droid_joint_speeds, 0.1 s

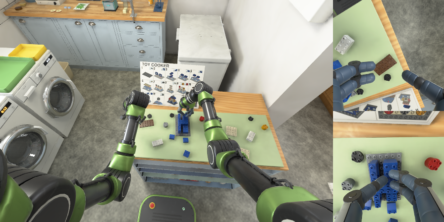R joints -9 31 60 40 -89 93, 639 -64 91, 0 0 -100, 11 -99 0, 2, tips 0 -10 146, 12 9 146, -12 9 147. L joints -7 9 103 -36 -94 -120, 542 226 151, 0 0 -100, 49 87 0, 44, tips 0 31 129, 12 -30 130, -12 -30 131. Torso joints 784. Base. Camera 105 7 898, 56 5 -83, 9 -100 0

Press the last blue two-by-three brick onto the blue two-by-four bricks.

[0.00, -0.02, 0.04, 0.00, -0.01, 0.01, 0.98, 0.000, 0.000, 0.000, 0.000, 0.000, 0.000, 0.000, 0.000, 0.000, 0.00, -0.01, 0.02, 0.00, -0.01, 0.00, 0.65, 0.000, 0.000, 0.000, 0.000, 0.000, 0.000, 0.000, 0.000, 0.000, 0.000, 0.000, 0.000, 0.00]
